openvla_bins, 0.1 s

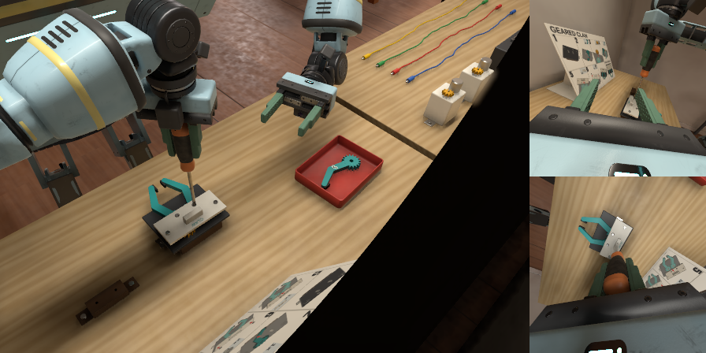R -130 -46 661, -2 68 73, 99 9 -6, 29. L 36 -101 757, -48 64 -60, -88 -36 31, 66. Base. Camera 688, 2 -68 -74

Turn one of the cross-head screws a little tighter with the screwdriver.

123 131 124 128 105 104 0 128 128 128 128 128 128 153 128 128 128
